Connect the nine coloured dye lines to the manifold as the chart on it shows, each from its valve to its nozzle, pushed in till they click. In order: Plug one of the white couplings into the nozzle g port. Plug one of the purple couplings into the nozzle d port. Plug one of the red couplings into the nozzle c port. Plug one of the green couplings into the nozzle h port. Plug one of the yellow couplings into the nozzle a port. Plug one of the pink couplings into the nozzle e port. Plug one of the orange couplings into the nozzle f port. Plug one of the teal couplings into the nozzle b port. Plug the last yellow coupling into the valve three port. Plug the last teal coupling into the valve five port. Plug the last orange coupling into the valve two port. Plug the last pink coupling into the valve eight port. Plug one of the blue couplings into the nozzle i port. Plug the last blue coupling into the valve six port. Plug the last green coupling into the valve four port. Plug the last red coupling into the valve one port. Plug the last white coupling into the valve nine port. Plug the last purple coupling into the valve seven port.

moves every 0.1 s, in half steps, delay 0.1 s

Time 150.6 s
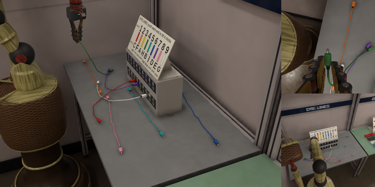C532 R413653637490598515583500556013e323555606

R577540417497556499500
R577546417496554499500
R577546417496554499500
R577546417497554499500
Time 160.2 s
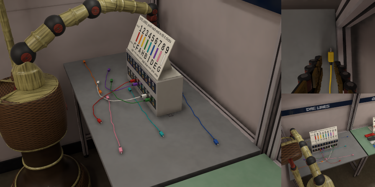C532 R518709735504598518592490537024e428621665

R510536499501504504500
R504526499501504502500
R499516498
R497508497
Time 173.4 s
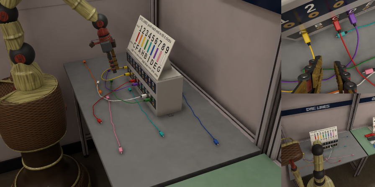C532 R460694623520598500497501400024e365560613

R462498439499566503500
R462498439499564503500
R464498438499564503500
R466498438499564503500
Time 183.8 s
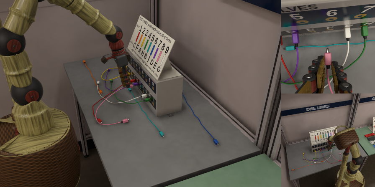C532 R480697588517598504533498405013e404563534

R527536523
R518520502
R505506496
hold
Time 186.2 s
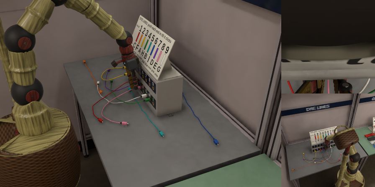C532 R489706597516599507538501407013e416569543

hold
hold
hold
hold
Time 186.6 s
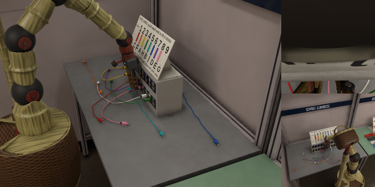C532 R489706597516598506538500407023e416569544

R497492497
R484474491
R467454490
R444444511500490500500
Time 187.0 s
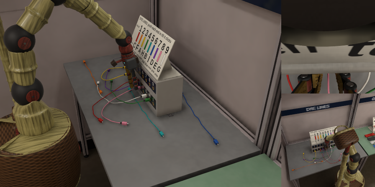C532 R488705597516598506538500407024e414568542

R429450539500478500500
R424470568501468502500
R423488585501464502500
R427500595501460502500
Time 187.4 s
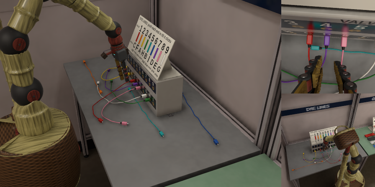C532 R474695604516598509550500414024e404564540

R427502597501460502500
R427502597501460502500
R427504597503460501500
R427504597503460501500
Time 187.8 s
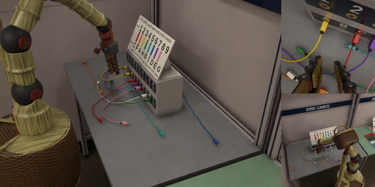C532 R459696625512599512573499431024e402565547

R429504596503460503500
R430504598503460503500
R430506598503458501500
R428506599503458501500
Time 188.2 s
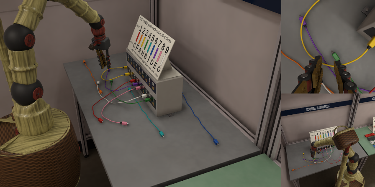C532 R444697646508599515589500455024e400569558

R428504599503460501500
R428504599503460501500
R428504599503460501500
R428504599501460502500
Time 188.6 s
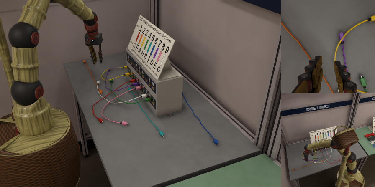C532 R430698667503599517599499483024e398575571

R430504598503460501500
R430508598503460501500
R429508596503460501500
R434510590503462501500
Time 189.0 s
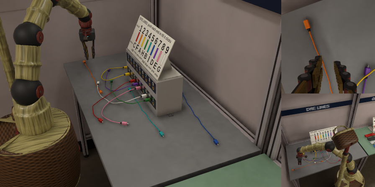C532 R415700688498599516599500512024e395584585

R441516581503468501500
R459526554503478501500
R477534527503488501500
R492520507
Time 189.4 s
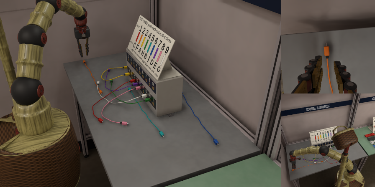C532 R403704706494599515594500534024e392595598

R497504499
hold
hold
R499498498
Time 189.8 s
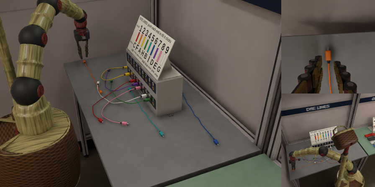C532 R402707707494599516593500536024e391597599

hold
hold
R501496496
hold
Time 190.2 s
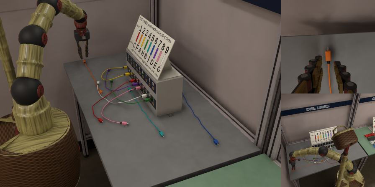C532 R402708707494599516593500536024e392597600

hold
hold
R499516498500498500500
R499536498
R499544498
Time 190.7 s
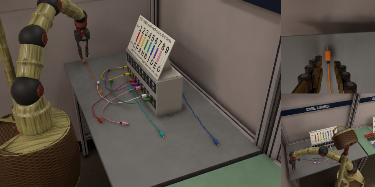C532 R402709707493598516593500537024e392597600

R498532501
R497520497
R499512496
R499502496
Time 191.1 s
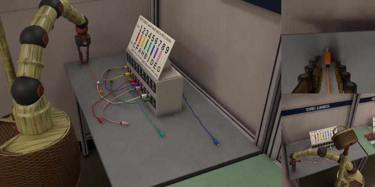C532 R402717707493599515593501537024e392601602

R499498498
hold
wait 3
R499494496
hold
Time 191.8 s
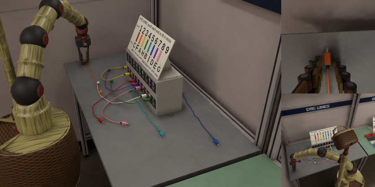C532 R402718707493599516593500537024e392602603

hold
hold
R499496496500500500476
hold
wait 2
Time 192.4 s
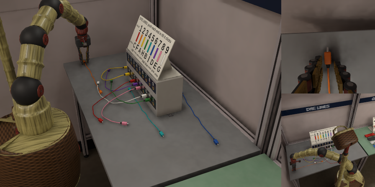C532 R402718707493599516593500537022e392602602

hold
hold
hold
hold
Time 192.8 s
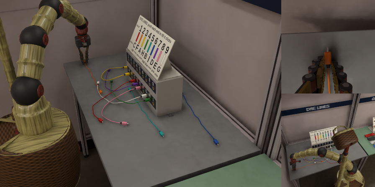C532 R402718707493599516593500537013e392602602

hold
hold
R499470498
R497442497
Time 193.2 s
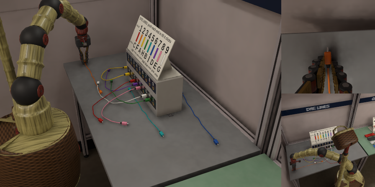C532 R402718707493599516593501537013e392602602

R490408495502504499500
R480394490500510500500
R473380490500516500500
R469378489498520501500
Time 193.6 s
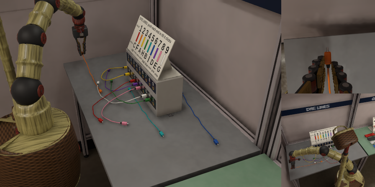C532 R399698706494598517595500532013e390593597

R467376490498522501500
R464376489498522501500
R464376487498524501500
R465376484498524501500
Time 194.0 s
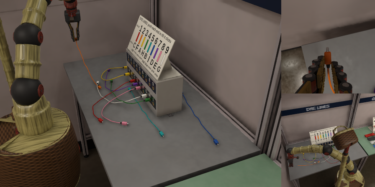C532 R392673704497598518599500517013e386584590

R468376481499526498500
R476378472499528498500
R495394447498534501500
R520418421498538501500
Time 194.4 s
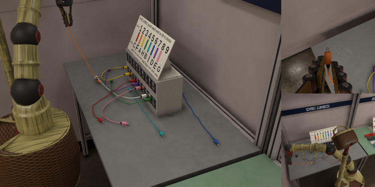C532 R387648700501598518600500497013e382576583

R548462405498536501500
R565502400498532501500
R571534404498528501500
R573542410497526499500
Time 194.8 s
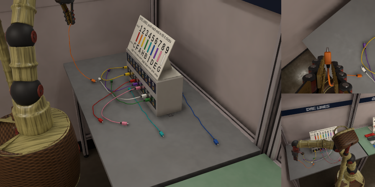C532 R397643680504598517596501472013e383566566

R573546410497524499500
R572544408499524498500
R571544406499524498500
R572544408497522499500
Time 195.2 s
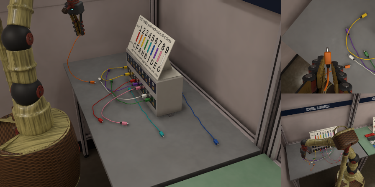C532 R413653661507598516589501455013e386561552

R573546410497522499500
R573546410497524499500
R573544410499524498500
R572544408499524498500
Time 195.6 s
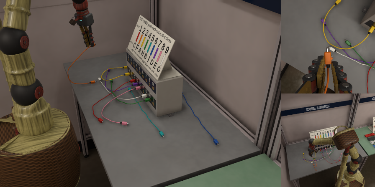C532 R429664642509599514580501440013e388559541

R572544408499522498500
R571546410497522499500
R573546410497524499500
R573546410497524499500
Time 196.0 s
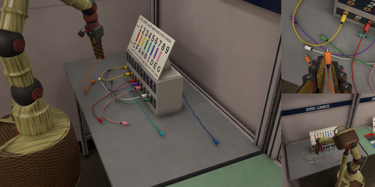C532 R444674623511599512569501428013e389559534

R573544410499524498500
R573544410499524498500
R573546412499522498500
R573548412497522499500
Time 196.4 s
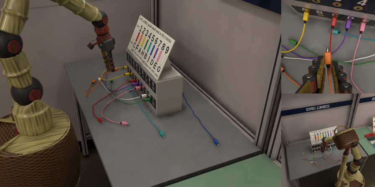C532 R460685604513599511556502417013e393559531

R577548415497524497500
R578550420499522496500
R575554436499518496500
R572556456499514498500
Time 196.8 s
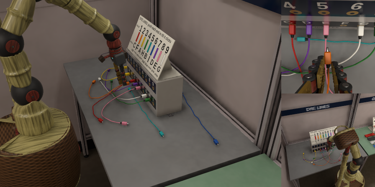C532 R477696587515599508542501409013e400562532

R557550482497508499500
R540538501
R520518508
hold
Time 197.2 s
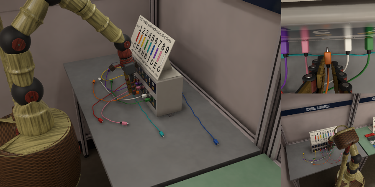C532 R488707584515599506537500407013e412567537

hold
hold
hold
hold
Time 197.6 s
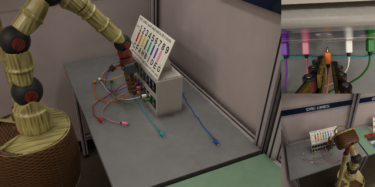C532 R488706585516599506537500407013e413567537

hold
R500498500
hold
hold
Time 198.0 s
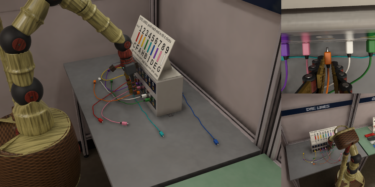C532 R488707585515599506537500407013e413568537

hold
R503494497501500497500
R510490499503502497500
R513494502
R516500503
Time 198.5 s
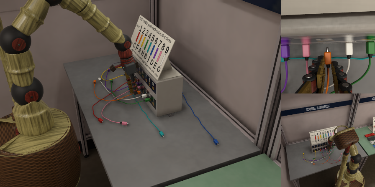C532 R489706585517598507537500407013e413568537

R516502503
R516496505
R523496505
R526496508501500496500
